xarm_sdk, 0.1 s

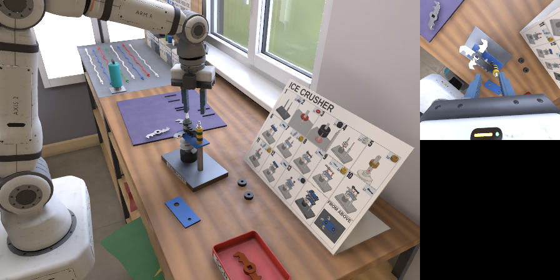R 509 83 225, 1 0 -100, 83 -55 1, 37. Camera 266 -694 643, 29 79 -54, 94 -35 0
arm.set_servo_cartesian([508.9, 83.0, 225.1, 179.3, -0.4, 56.3])
arm.set_gripper_position(285)

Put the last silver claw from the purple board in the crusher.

arm.set_servo_cartesian([496.3, 129.8, 225.9, 179.8, -0.3, 49.9])
arm.set_gripper_position(330)
